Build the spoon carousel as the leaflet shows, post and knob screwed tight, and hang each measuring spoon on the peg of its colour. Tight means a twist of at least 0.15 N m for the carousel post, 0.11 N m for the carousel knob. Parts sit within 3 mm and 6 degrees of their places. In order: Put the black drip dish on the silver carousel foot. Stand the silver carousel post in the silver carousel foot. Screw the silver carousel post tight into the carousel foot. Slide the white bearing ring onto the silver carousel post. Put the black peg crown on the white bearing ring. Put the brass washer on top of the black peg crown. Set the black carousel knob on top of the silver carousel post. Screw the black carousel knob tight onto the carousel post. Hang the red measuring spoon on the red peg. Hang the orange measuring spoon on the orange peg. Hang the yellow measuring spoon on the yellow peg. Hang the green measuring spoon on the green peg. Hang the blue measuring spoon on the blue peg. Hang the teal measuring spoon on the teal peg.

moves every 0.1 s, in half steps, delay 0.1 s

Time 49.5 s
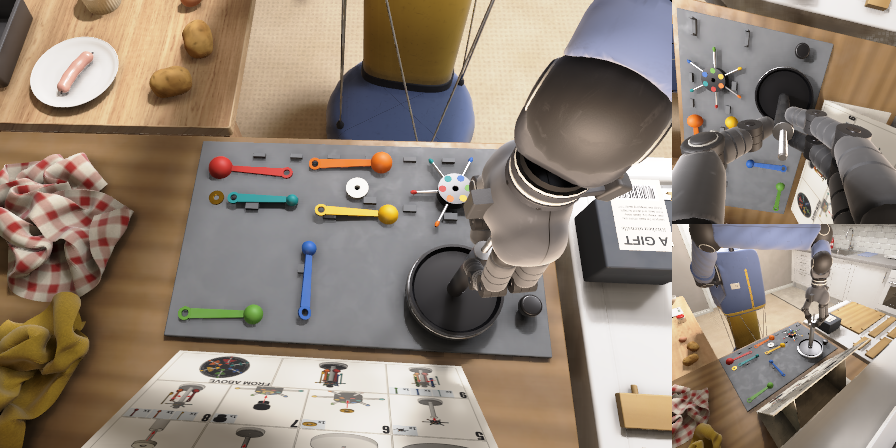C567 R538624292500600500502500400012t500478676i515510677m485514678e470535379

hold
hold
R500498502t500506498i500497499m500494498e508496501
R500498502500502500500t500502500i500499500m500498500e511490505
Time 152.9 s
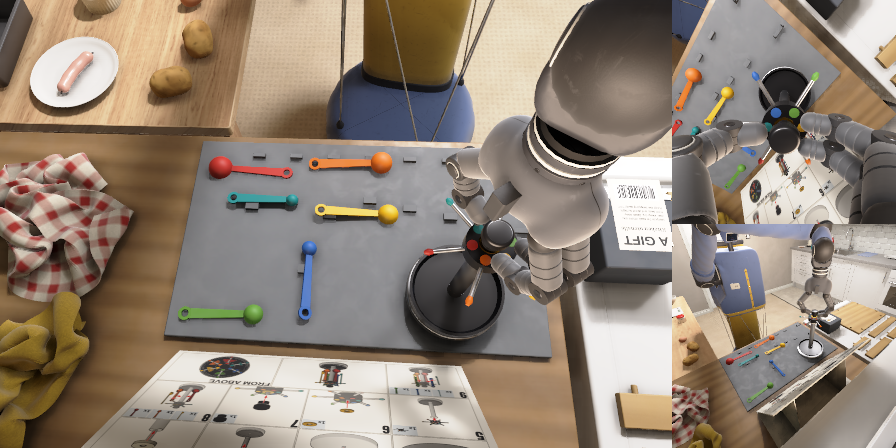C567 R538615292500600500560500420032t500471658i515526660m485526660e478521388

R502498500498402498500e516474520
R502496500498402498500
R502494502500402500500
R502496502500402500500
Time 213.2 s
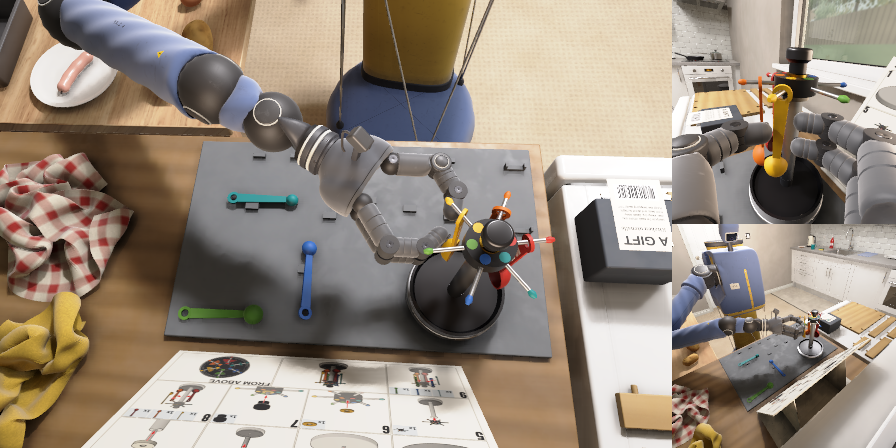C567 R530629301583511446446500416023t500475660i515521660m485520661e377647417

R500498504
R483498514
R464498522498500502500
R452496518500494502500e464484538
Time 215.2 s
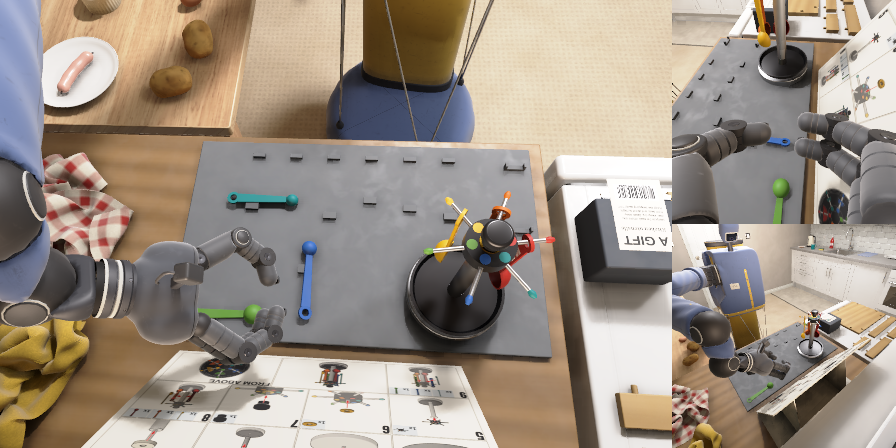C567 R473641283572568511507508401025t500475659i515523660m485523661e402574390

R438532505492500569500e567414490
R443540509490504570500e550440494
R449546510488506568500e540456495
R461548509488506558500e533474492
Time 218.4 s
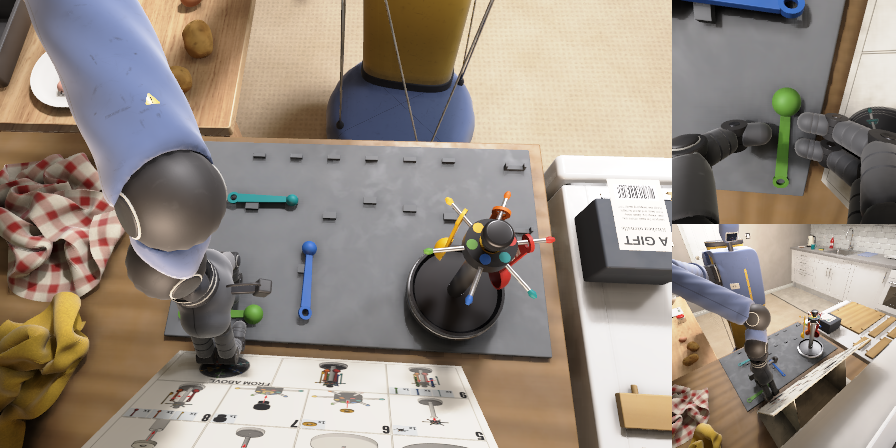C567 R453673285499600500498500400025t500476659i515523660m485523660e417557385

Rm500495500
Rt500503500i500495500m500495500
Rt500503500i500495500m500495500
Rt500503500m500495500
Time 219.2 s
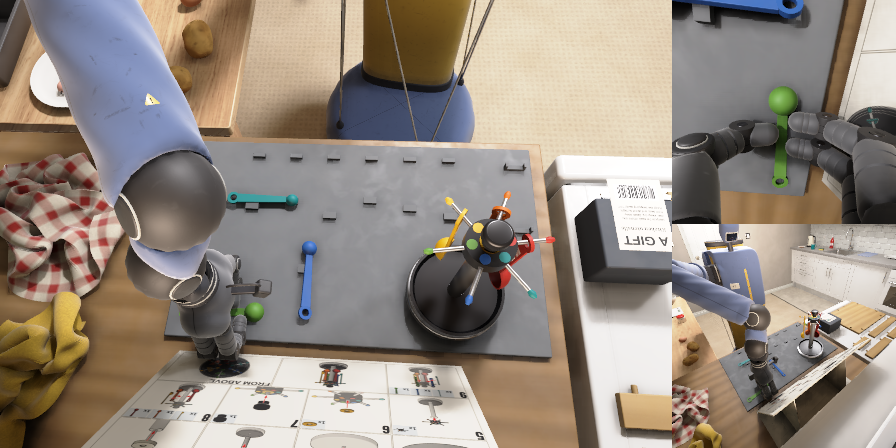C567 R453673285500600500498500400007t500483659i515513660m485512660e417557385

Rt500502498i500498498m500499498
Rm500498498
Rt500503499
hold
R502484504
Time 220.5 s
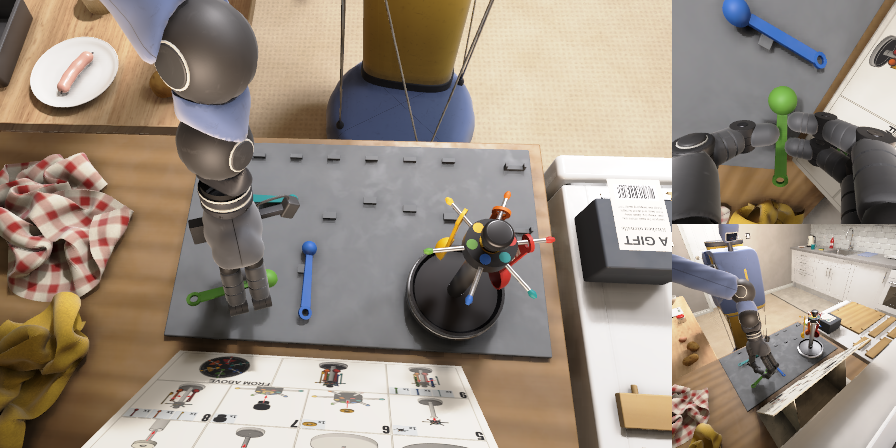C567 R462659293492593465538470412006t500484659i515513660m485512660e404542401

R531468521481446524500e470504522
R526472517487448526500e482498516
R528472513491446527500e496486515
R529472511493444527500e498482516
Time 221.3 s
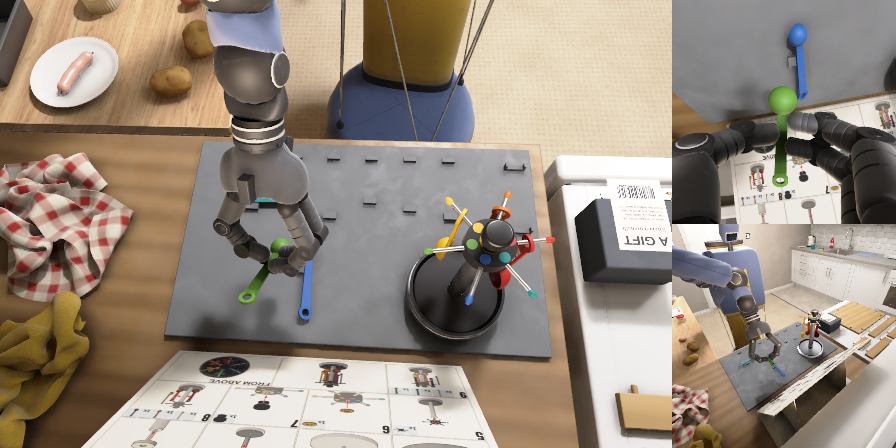C567 R473647298498584446597488479006t500483659i515513660m485512660e400534411

R526478499504440516500e484500516
R526478497503440512500e481506514
R526480495503440506500e479512510
R525482493502438502500e475518509
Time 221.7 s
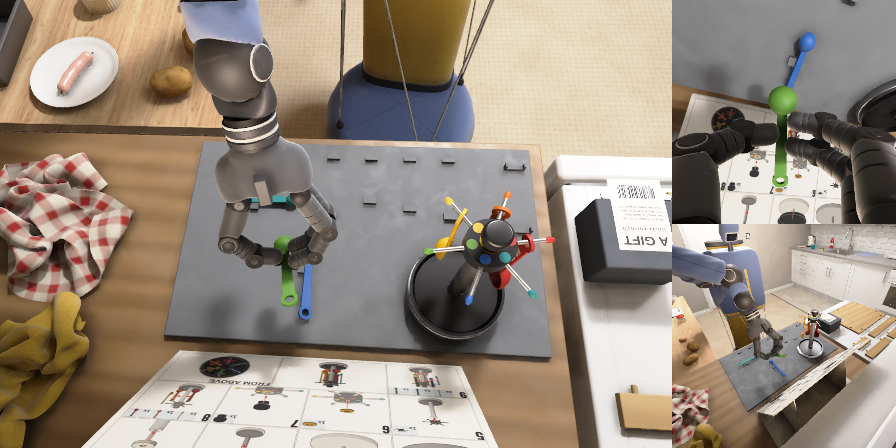C567 R479643297513586450597499524006t500483659i515513660m485512660e398532414

R527486493502438496500e476524503
R527488493501438490500
R527488491498440486500
R529490491496442478500
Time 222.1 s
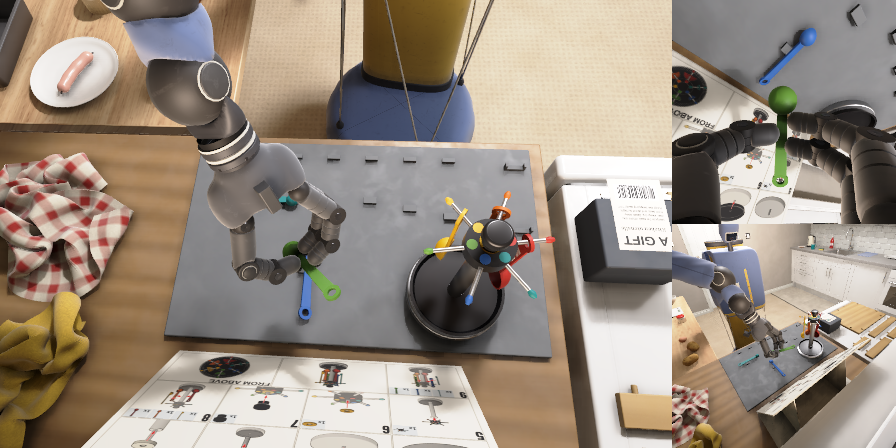C567 R485640295537585463575496566006t500483659i515513660m485512660e394536416

R531492490493444473500e474560485
R531494490490446467500e475570479
R535494490490450463500e473588473
R535498492489456457500e472606469
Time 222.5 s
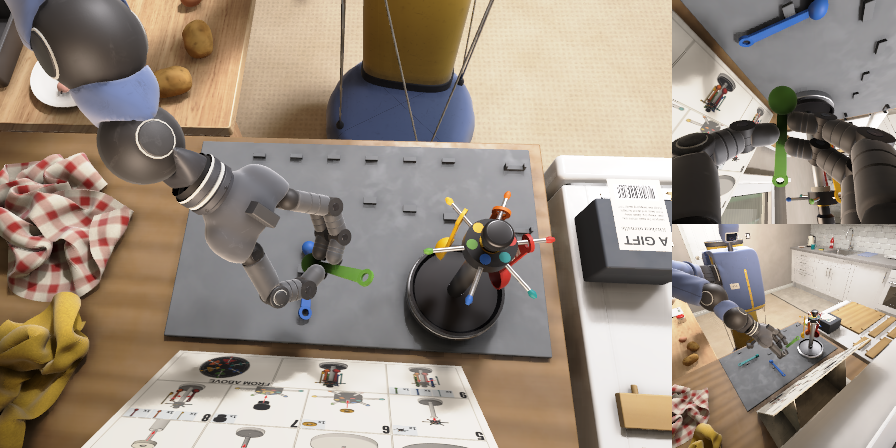C567 R493639293565573480540490591006t500483659i515513660m485512660e389547413

R537502492489460453500
R536502494488468451500
R536502496488474451500
R536502498488480449500e492630469
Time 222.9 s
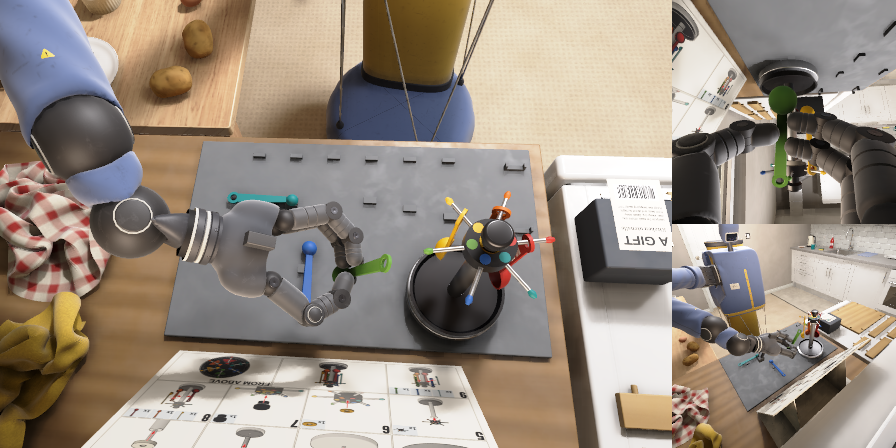C567 R501638291589546496509491599006t500484659i515512660m485512660e385569406

R542502499490484449500e504626467
R544504501492486451500e512638466
R544506501495490454500e519642472
R539504504498494462500e516626478
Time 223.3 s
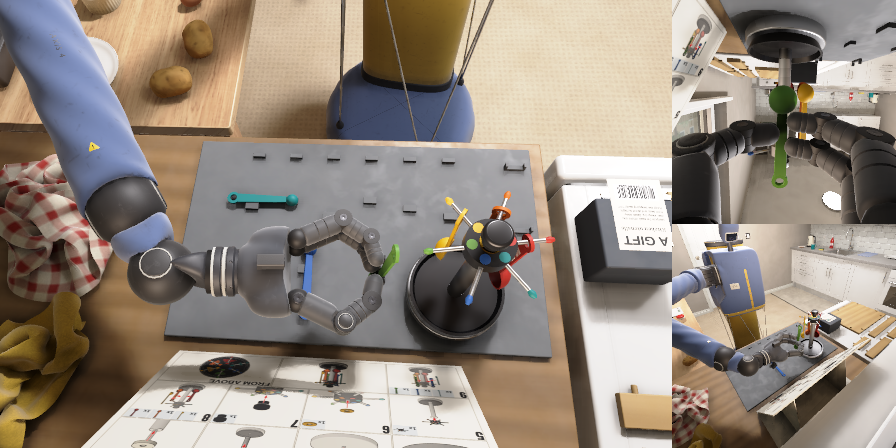C567 R510637291599513506494498600006t500484659i515512660m485512660e385593399

R523500505499498478500e507582491
R508498503e504542500
hold
hold
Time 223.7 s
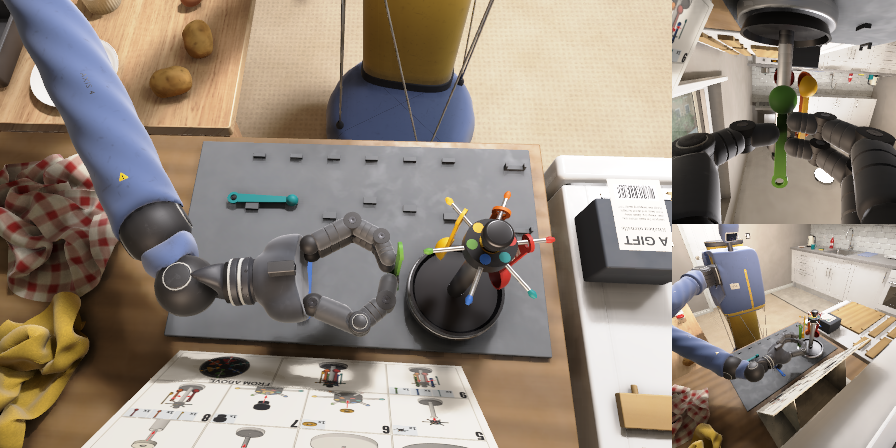C567 R513637292600501507493501600006t500483659i515512660m485512660e387607397

hold
R514498498502494502500
R524496499503490506500
R530496501
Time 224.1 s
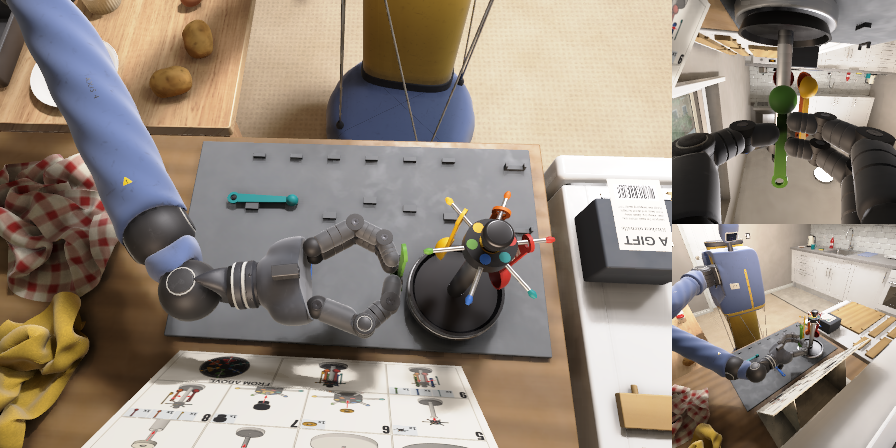C567 R516638291599502512489499599006t500483659i515512660m485512660e390608394

R528496503500498502500
R531500505
R531498505500502502500
R527498509500510502500
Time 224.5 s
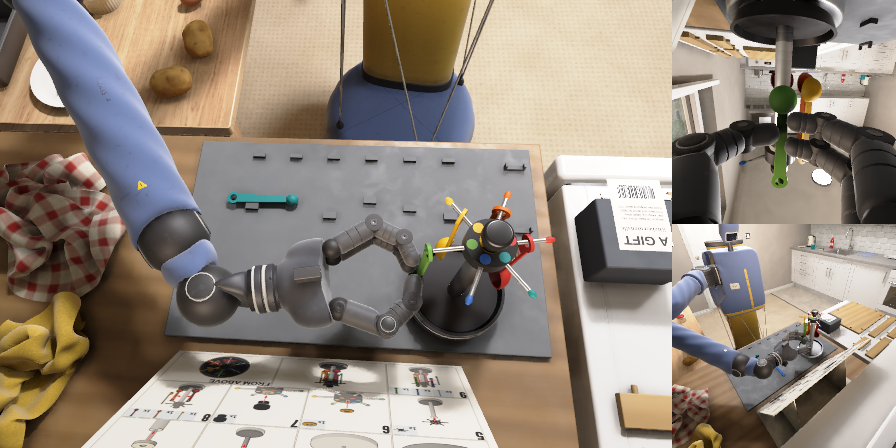C567 R521638291599503512488499599006t500483659i515512660m485512660e392607393

R522498514498520500500
R514498519498530500500
R509496523500538500500
R507498523500540500500
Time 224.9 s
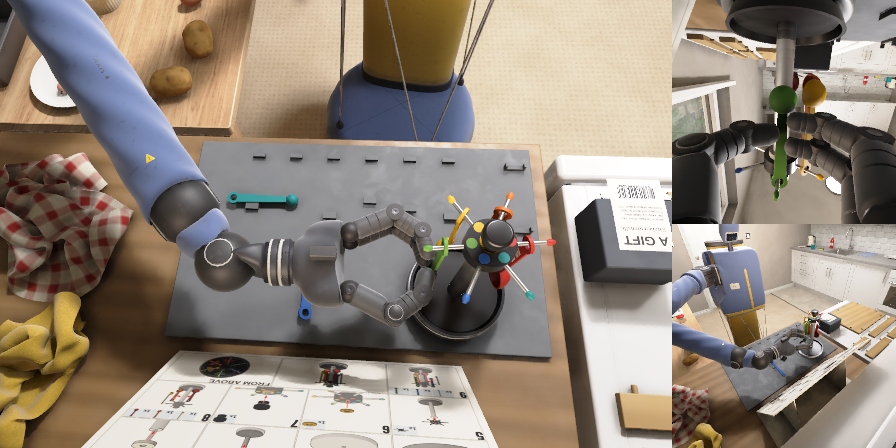C567 R525638294600503495505499600006t500483659i515512660m485512660e387604397

R509498523500542500500e456486541
R508498521500542502500e462490539
R510498521500542502500e469500532
R512500521500540500500e477504527
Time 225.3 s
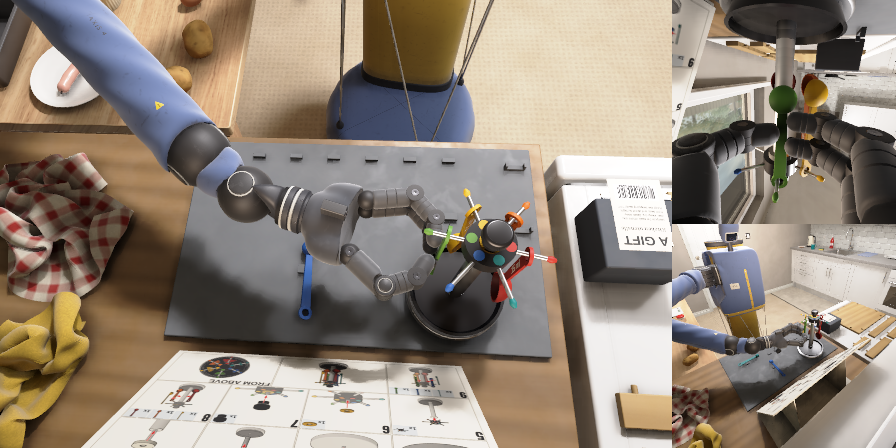C567 R527638297593503464536499593006t500483659i515512660m485512660e377601407

R512498521498540500500e484510518
R514498521500542502500e493516509
R516496518500542500500e500516498
R518500516500540500500
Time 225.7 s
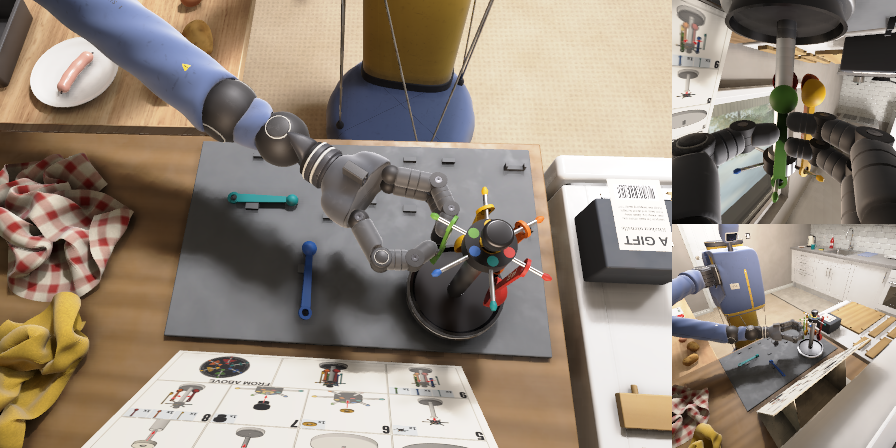C567 R529638301576503435565499576005t500484659i515511659m485512660e374603410

R518498514498538500500
R515498512498530500500
R511498509500520500500
hold
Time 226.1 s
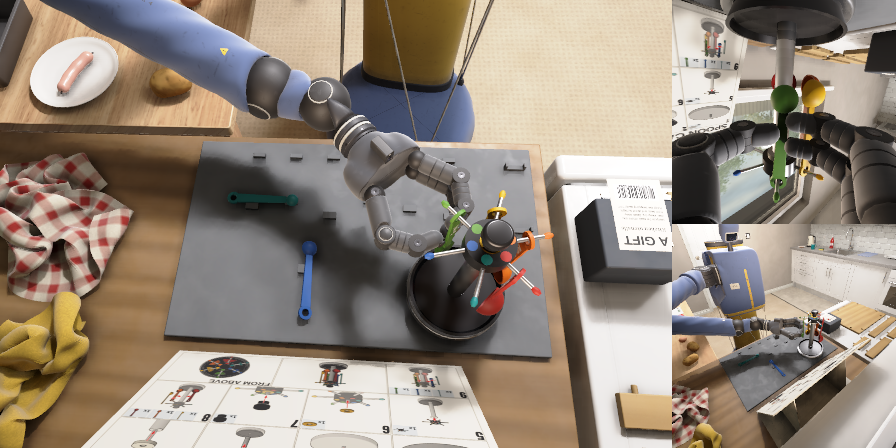C567 R531638302560503420580499560005t500484659i515511659m485512660e377607407

hold
hold
hold
hold
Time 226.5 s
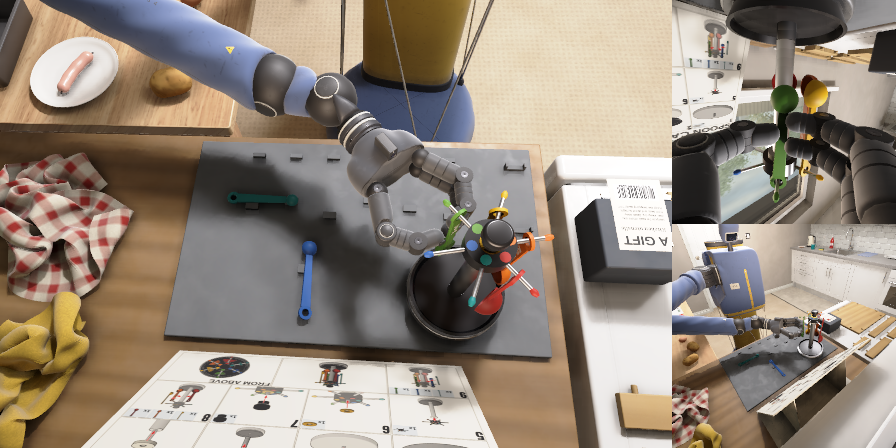C567 R531638303559503419581499559005t500484659i515511659m485512660e378607406

hold
Rt500505497i500499500m500495498
hold
hold
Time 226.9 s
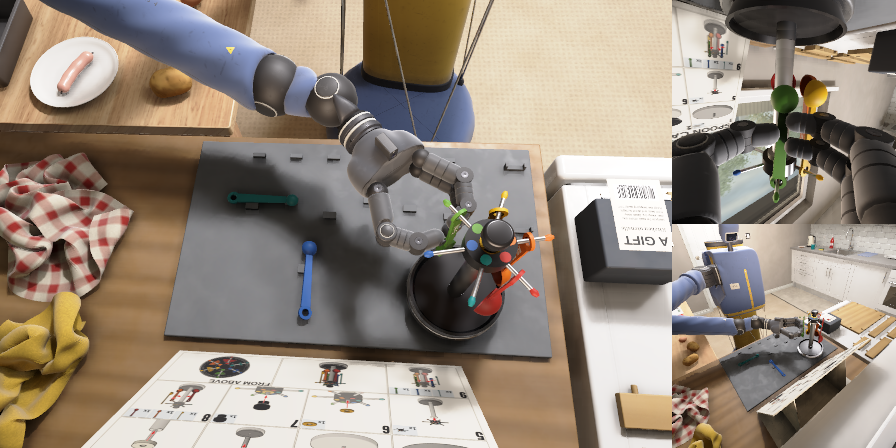C567 R531638303559503419581499559005t500484658i515511659m485512660e378607406

hold
hold
hold
hold
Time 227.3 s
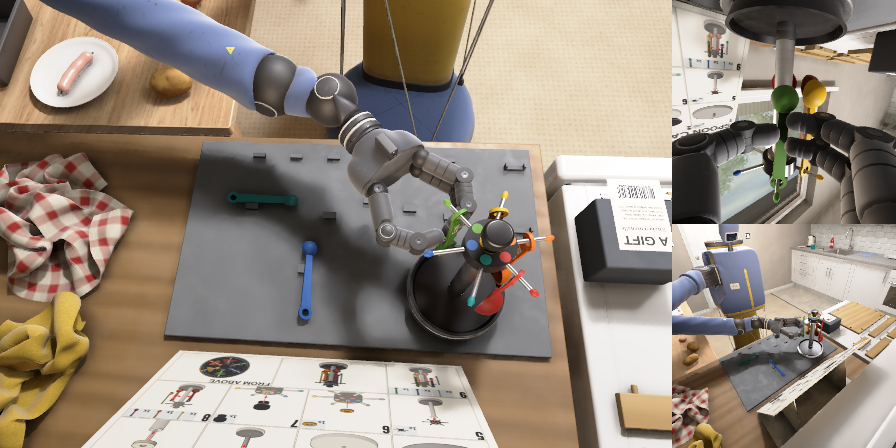C567 R531638303559503419581499559005t500484658i515511660m485512660e378607406

hold
hold
hold
hold
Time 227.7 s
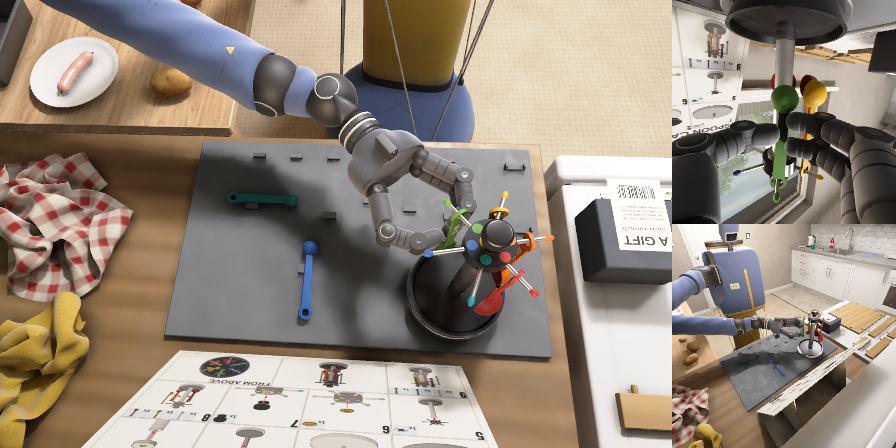C567 R531638302559503419581499559005t500484658i515511660m485512660e378607406

hold
Rt500504498
R504498502502500498500t500502499i500499500m500498499
Rt500499500i500501500m500501500
R502498502t500498500i500502500m500502500
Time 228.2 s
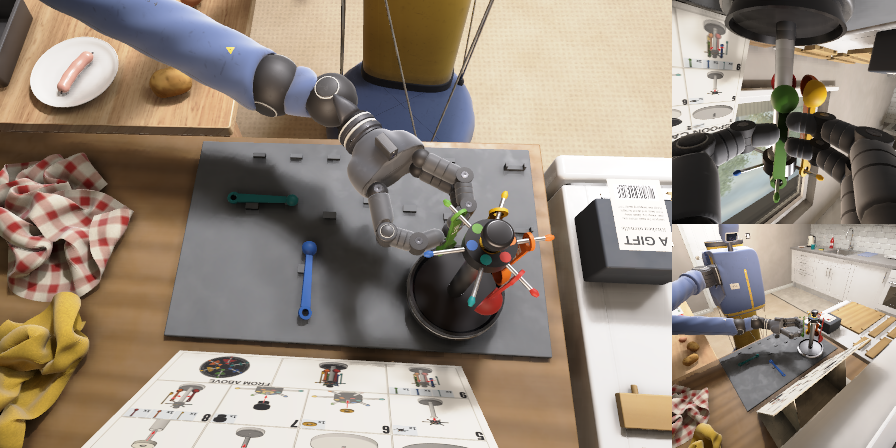C567 R532638303559503419581498559005t500484658i515511660m485512660e378608406

Rt500496500i500504500m500504500
Rt500495500i500505500m500505500
Rt500493500i500511500m500510500
Ri500512500m500508500
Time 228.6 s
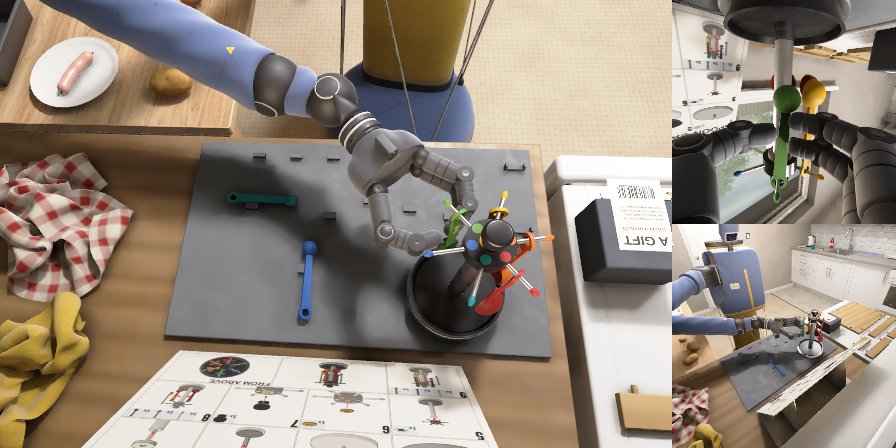C567 R531638303559503419581498559012t500480658i515515660m485515660e378608406

Ri500511500
R500498504i500507500
R490498519498500502500e485496512
R480500537
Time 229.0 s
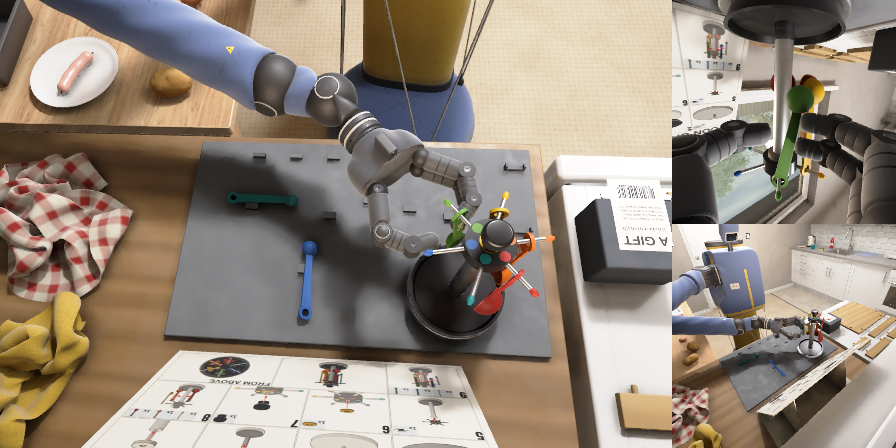C567 R531638303559503419581498559027t500475658i515526659m485523660e378608406

R472502539506500501500i500501501
R470506534514498500500i500500501
R470514522530496499500i500499501e468444540
R465524510548496501500e476410537
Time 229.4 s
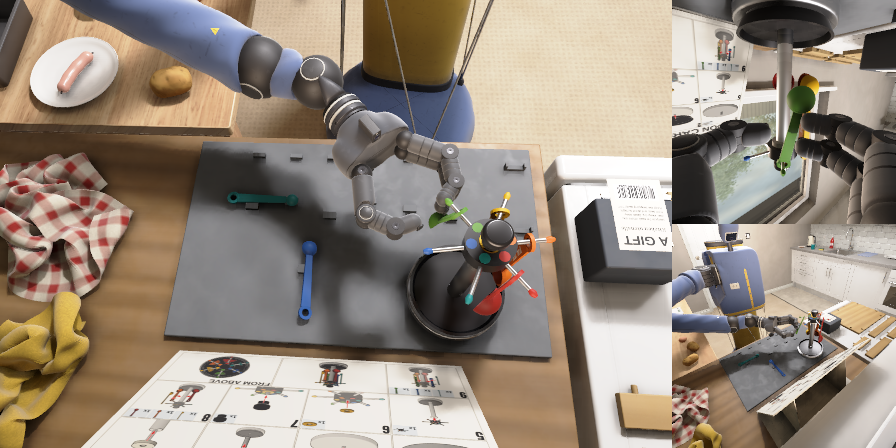C567 R525637309559506419581495559027t500475658i515526661m485523660e372604413

R462510498557500502500i500497499e487390530
R461508494561504507500e508384513
R463510490562508513500e526382497
R464510488560512517500i500499500e546384481
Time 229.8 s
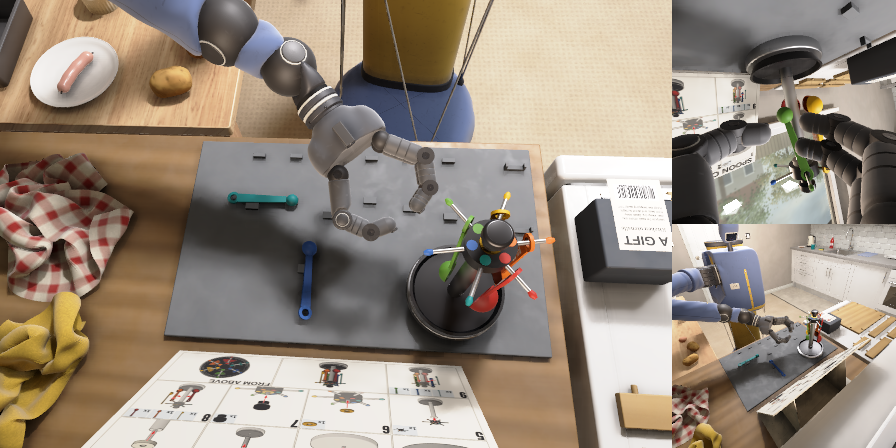C567 R517643310559536428580473553026t500475658i515524660m485523660e370584418

R466510484559516525500
R466512482556520530500
R464512480552522534500
R461514478549522539500e614406437
